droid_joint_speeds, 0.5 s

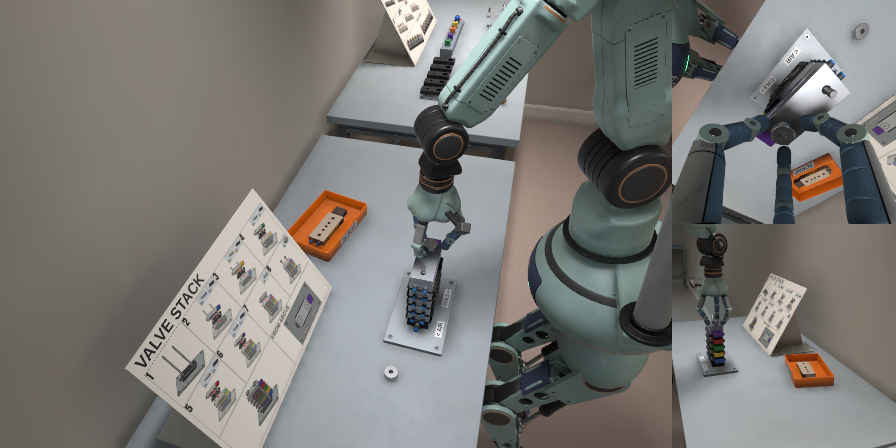R joints -24 4 134 -5 36 16, 286 130 179, 0 0 -100, 98 21 0, 40, tips 0 -28 147, 25 14 146, -25 14 146. Torso joints 282. Base. Camera 208 827 887, 27 -68 -68, -95 -31 -6

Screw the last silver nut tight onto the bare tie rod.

[-0.07, -0.18, -0.15, 0.02, 0.33, -0.12, 0.72, 0.000, 0.000, 0.000, 0.000, 0.000, 0.000, 0.000, 0.000, 0.000, 0.000, 0.000, 0.000, 0.000]
